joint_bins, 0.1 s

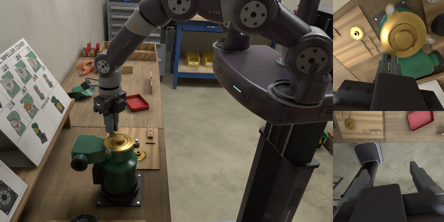R joints 43 3 21 127 0 29 -43, 257 -374 391, 0 0 -100, 0 -100 0, 94. L joints -28 60 15 66 0 39 160, 502 -47 220, 0 0 -100, 75 67 0, 9. Torso joints 909. Base. Camera 531 716 732, -23 -83 -50, -97 23 6

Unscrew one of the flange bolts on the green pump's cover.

128 128 128 128 128 128 128 255 128 128 128 128 128 128 128 0 128 128 128 128
